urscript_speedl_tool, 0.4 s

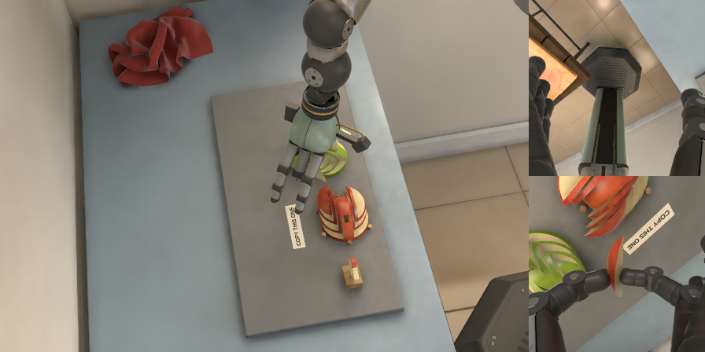R -11 1175 770, -15 97 -19, -46 -24 -85, 7, tips 0 -15 128, 23 83 142, 0 10 131, -23 82 143. L 308 937 271, 0 100 0, -82 0 57, 126, tips 0 76 145, 23 -74 147, 0 -74 147, -23 -74 147. Base. Camera 1270, -6 84 54, 100 8 0

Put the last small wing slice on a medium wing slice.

speedl(in_tool([0.071, -0.023, -0.008, -0.11, -0.17, 0.59]), a=5) # right
rq_move(255) # right
set_thumb([0.000, 0.000, 0.000]) # right
set_index([0.000, 0.000, 0.000]) # right
set_middle([0.000, 0.000, 0.000]) # right
set_ring([0.000, 0.000, 0.000]) # right
speedl(in_tool([0.000, 0.000, 0.000, 0.00, 0.00, 0.00]), a=5) # left
rq_move(0) # left
set_thumb([0.000, 0.000, 0.000]) # left
set_index([0.000, 0.000, 0.000]) # left
set_middle([0.000, 0.000, 0.000]) # left
set_ring([0.000, 0.000, 0.000]) # left
set_base([0.000, 0.000, 0.000])
